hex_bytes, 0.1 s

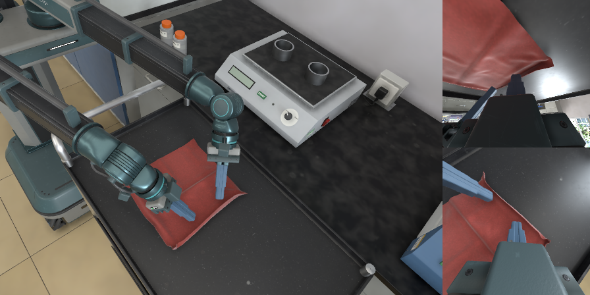R -4 697 306, 57 82 -7, -12 0 -99, 0. L 71 696 371, 1 82 -58, 100 0 1, 0. Camera 1580, 9 79 60, 99 -11 0

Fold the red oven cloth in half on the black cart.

7FF83984E805780803FE97FD83C84A7F188280CFFF
